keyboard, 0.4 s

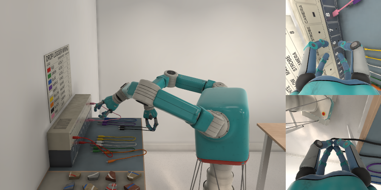R 69 649 1446, 18 98 0, -72 13 69, 6, tips 0 -10 123, 9 0 123, 0 9 123, -10 0 124. L -226 515 1359, -73 64 25, 66 55 52, 38, tips 0 25 123, 25 0 123, 0 -26 123, -26 0 123. Base. Camera 650, 0 29 96, 100 -2 0

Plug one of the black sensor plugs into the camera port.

R> a10 r39 w1 j1 z9 thumb 0 -8 0 index 8 0 0 middle 0 8 0 ring -8 0 1
